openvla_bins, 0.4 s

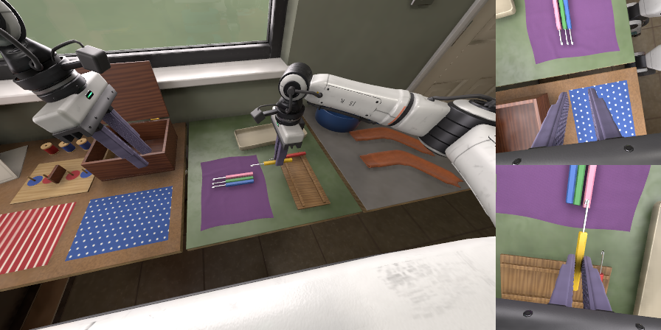R 103 -18 556, 1 62 79, -17 -78 61, 12. L -251 -22 392, 20 57 80, 17 78 -60, 32. Base. Head -10 52. Camera 497, 0 -62 -79

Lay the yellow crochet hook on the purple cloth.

78 137 121 128 127 129 16 128 128 128 128 128 128 64 128 128 128 128 128
